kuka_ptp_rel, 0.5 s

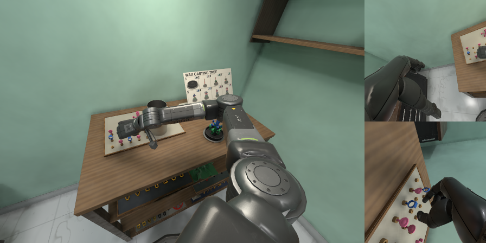R joints 83 61 -90 112 48 -38 -11, 559 -230 71, 59 -26 -77, 40 92 0, 12, tips 15 28 124, 15 66 125, 6 44 74, -10 40 66, -21 39 60. L joints 139 20 -66 88 97 -116 71, 367 50 510, 0 1 -100, -100 0 0, 96, tips 15 12 123, 21 -106 124, 4 -106 125, -13 -107 122, -28 -104 102. Torso joints 250. Head -49 37. Camera 97 -68 530, 48 -60 -64, -75 -66 6

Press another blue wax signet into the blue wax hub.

R: PTP_REL {A1 -2.90, A2 -0.65, A3 0.37, A4 -0.28, A5 -4.40, A6 0.42, A7 3.10}
